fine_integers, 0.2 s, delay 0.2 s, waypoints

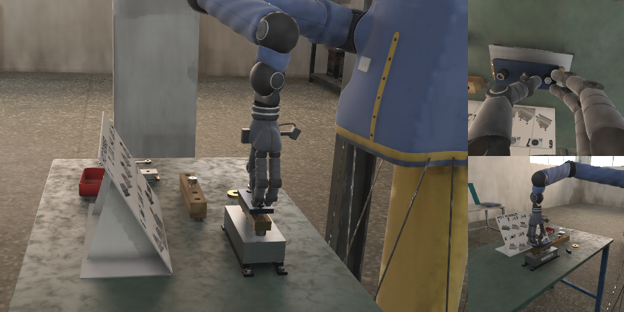R 636 272 155, 0 1 -100, 14 99 1, 16, tips 0 -20 176, 15 19 178, -15 18 178. Base. Camera 1184 1356 604, -39 -88 -29, -92 39 5
63568,27239,15491,2238,31315,91,1612,0,-2019,17633,1517,1861,17814,-1517,1824,17757,0,0,0

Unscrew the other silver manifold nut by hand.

63342,27351,15438,13135,28515,77,1411,0,-1821,17631,1517,1608,17816,-1517,1631,17756,2,8,0
